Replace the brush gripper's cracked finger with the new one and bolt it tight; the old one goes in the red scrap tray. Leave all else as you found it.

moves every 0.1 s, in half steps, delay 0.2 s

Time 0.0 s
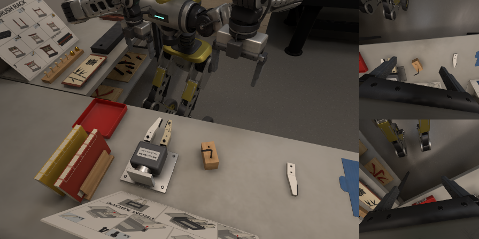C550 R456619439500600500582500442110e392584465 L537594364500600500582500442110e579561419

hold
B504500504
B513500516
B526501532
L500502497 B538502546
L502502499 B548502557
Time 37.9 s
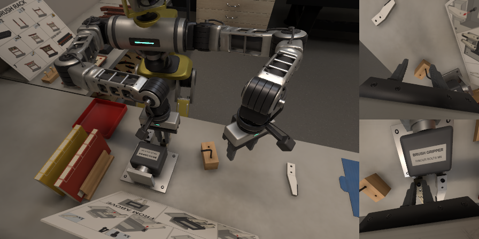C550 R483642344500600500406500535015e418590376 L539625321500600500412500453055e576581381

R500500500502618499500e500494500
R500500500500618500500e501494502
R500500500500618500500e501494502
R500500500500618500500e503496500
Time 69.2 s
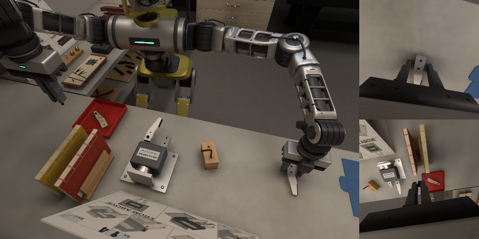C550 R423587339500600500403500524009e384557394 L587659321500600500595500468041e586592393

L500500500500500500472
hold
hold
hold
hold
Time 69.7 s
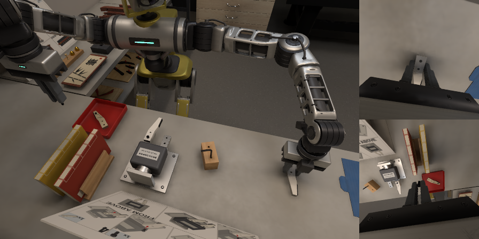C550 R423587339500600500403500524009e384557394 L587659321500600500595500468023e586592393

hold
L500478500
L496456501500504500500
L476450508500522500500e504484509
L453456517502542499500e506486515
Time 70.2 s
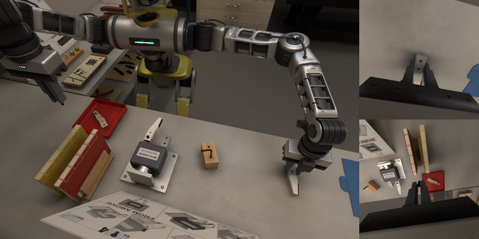C550 R423587339500600500403500524009e384557394 L587656321500600500595500468023e587592393

L429462528502566499500e509492518
L407468536500584500500e509496518
L395470540501594502500
L392470542501598502500
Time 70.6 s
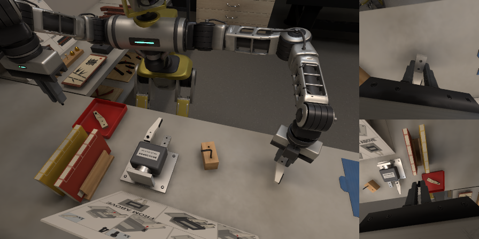C550 R423587339500600500403500525009e384557394 L577648325501600500580499440023e588589396

L390468539501600502500
L390466539501600502500
L388468537501600502500e481472474
L387474536500602500500
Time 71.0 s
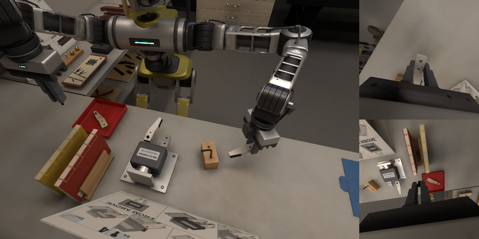C550 R423587340500600500403500524009e384557394 L550640335500600499510499401023e588588397

L385478532500602500500
L381482528503600500500
L382488522503600500500e443464440
L381494518501600502500e435468441
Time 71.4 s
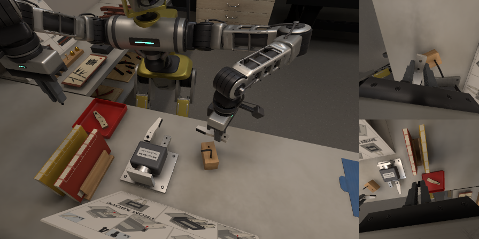C550 R423587339500600500403500524009e384557394 L525634342501600499437500422023e583582390

L382498515500600503500e426476440
L382502512500596503500e419484440
L394514508501584502500e421494446
L416530507501568502500e434506457
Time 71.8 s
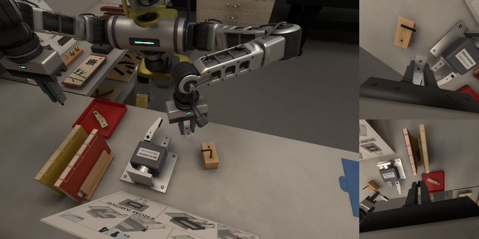C550 R423587339500600500403500524009e384557394 L499633346500600500401500487023e568575376

L452538503500540503500
L484538502498516501500
L498526501
hold
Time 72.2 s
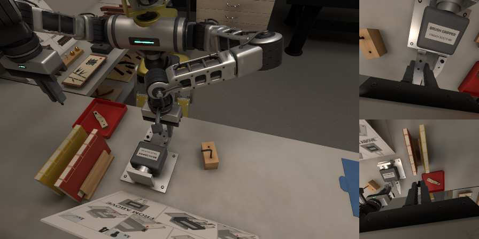C550 R423587339500600500403500524009e384557394 L485639348500600500404500529023e554575367

hold
hold
L499502498498498501500
L499506498498496501500
L499510498498496501500
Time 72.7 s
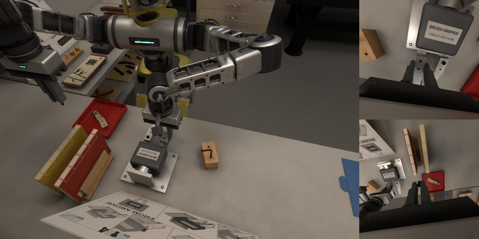C550 R423587339500600500403500524009e384557394 L485642348500600500405500530023e554577366

L499512498
L499512498
L500512500
L498510501
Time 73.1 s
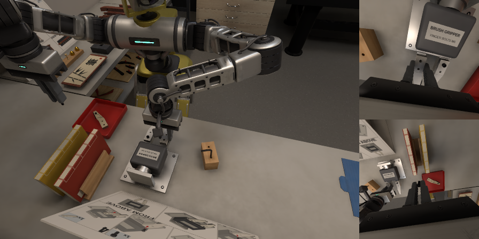C550 R423587339500600500403500524009e384557394 L484644348499600499404499528023e554578366

L498508501
L499506498
hold
hold
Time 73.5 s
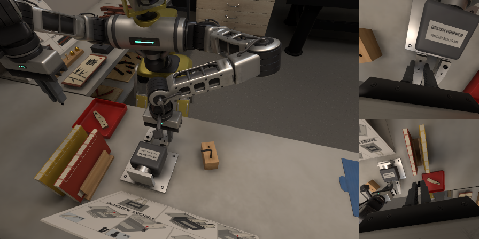C550 R423587340500600500403500524009e384557394 L484646348499600499404500528023e554579365

L500500500500500500500
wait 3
L500500500500500500515
hold
hold
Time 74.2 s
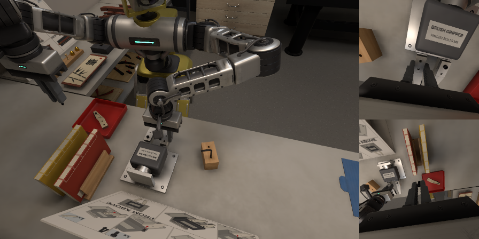C550 R423587339500600500403500524009e384557394 L484646348499600499404500528023e554579365

hold
L499498498
L500482500498500501500
L500464500
L504454502500488500500
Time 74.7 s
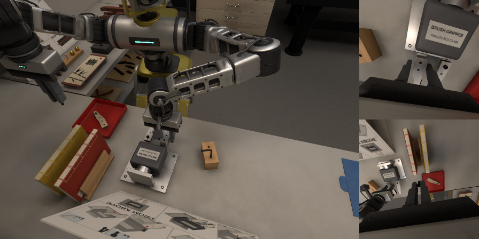C550 R423587339500600500403500524009e384557394 L484646348500600499404500528038e554579365

L510456500500472500500
L519470499500448500500e515480514
R503502500 L528488497501426502500e520486517
R514512502500494500500 L536494496501410502500e527490520
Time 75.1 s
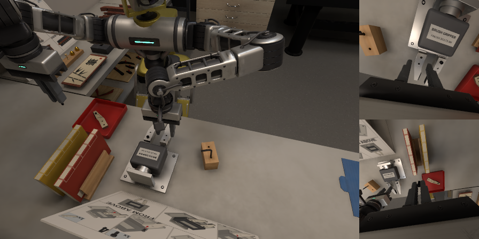C550 R423587339500600500403500524009e384557394 L485637348499600498402500518038e555575367

R532524504500486500500 L542492496501398502500e531492522
R555538507500476500500 L545492497501392502500e532492524
R572550510500466500500 L546494496501392502500e532494526
R582554507499462498500 L546494496501392502500e532496526
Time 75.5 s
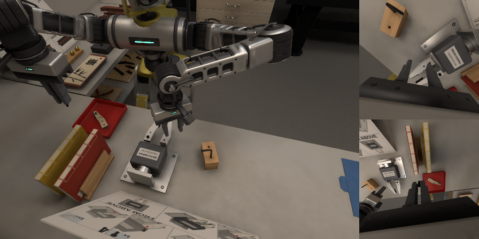C550 R427590340500600500402500520009e384558393 L492634347499600498411498454038e561573372

R588556505499460498500 L546494498503390500500e532498526
R591558505500458500500 L546494498503390500500e529498526
R592560507500458500500 L546494496500390500500e527500527
R591560505499458498500 L545494494500390500500e527500527
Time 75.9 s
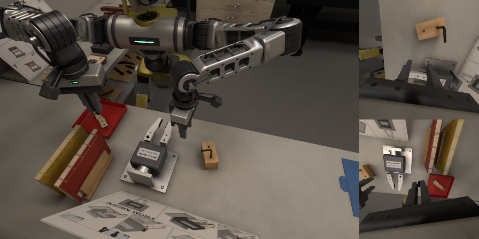C550 R444601342500600500400500492009e391562388 L503633346499600499475498403038e568572377

R588560505499458498500 L544494495501392502500e525500527
R586562506500458500500 L545492497501392502500
R585562507500460500500 L546490496502390499500
R575560504499466498500 L546490496502390499500
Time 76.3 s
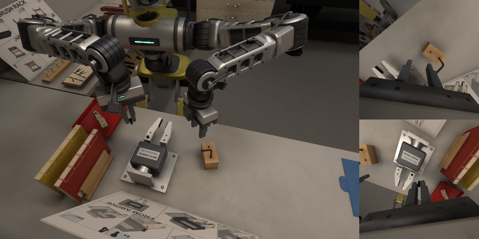C550 R462613343500600500407500464009e404568382 L512632345500600499546499411038e574572384

R561558502499472498500e550528491 L546490496500392500500e523506528
R538550502500482500500 L546490496500392500500e523514525
R516540501 L546492496501390502500
R503522498 L545494494501390502500
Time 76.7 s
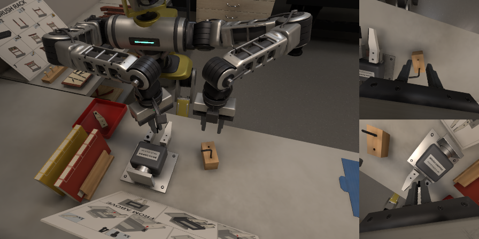C550 R479627344500600500421500439009e417575379 L522630344500600499597500474038e580573389

R500506500499500498500 L546492496500392500500
R500500500 L548492497502392499500e515508521
L546494496502390499500e514506522
L545494494500392500500e511508519
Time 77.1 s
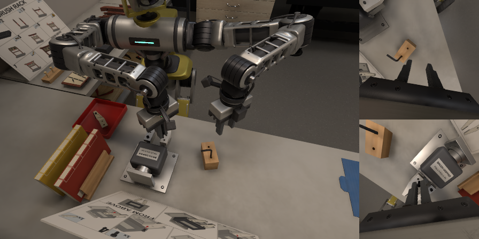C550 R483634344500600500424500435009e419578378 L534627343500600500578501562038e585578394

L542494494500396500500e513518515
L536494496500410500500e512520509
L529496499500426500500e509514508
L522496499500446500500
